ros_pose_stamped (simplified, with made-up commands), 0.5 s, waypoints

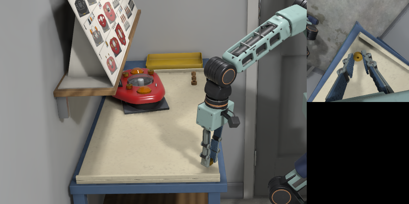R 475 400 52, 11 -9 -99, 64 77 0, 24. Base. Camera 524 1719 809, 7 -91 -40, -100 -6 -5
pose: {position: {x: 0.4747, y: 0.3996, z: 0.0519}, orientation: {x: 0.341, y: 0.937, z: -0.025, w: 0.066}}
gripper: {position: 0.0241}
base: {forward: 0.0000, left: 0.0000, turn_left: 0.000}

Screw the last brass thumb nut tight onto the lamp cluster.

pose: {position: {x: 0.5271, y: 0.2506, z: 0.0925}, orientation: {x: 0.304, y: 0.950, z: -0.023, w: 0.066}}
gripper: {position: 0.0137}
base: {forward: 0.0000, left: 0.0001, turn_left: 0.000}
